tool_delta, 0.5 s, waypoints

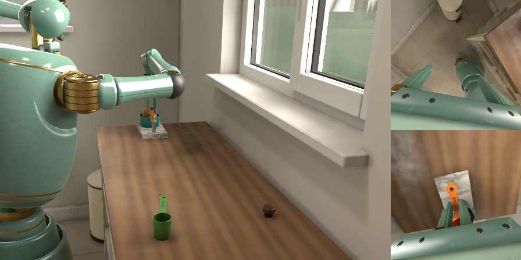R -166 440 1622, -1 100 0, -96 -1 -28, 15. L -598 296 1684, 0 100 0, 80 0 -61, 110. Base. Camera 541, 1 30 95, 100 -3 0

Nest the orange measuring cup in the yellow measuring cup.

R501500501500500500494 L500500500 B500500500
